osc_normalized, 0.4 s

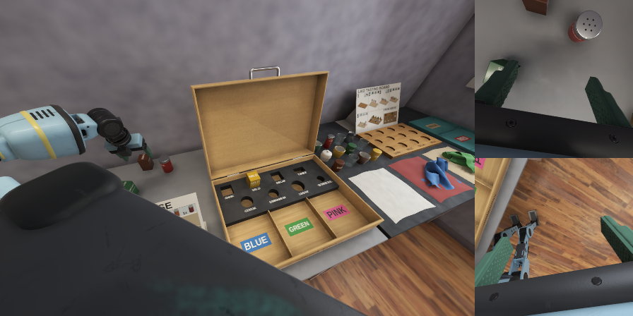R 409 -434 1238, 0 0 -100, 0 -100 0, 110. L 347 622 1000, 26 20 -95, 62 -79 0, 85. Base. Head 26 43. Camera 87 36 1446, 66 32 -68, 43 -90 0

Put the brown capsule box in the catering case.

[0.000, 0.000, 0.000, 0.000, 0.000, 0.000, -1.00, 0.190, 0.420, -0.218, 0.037, -0.048, -0.003, -0.59, 0.000, 0.000, 0.000, 0.000, 0.000]
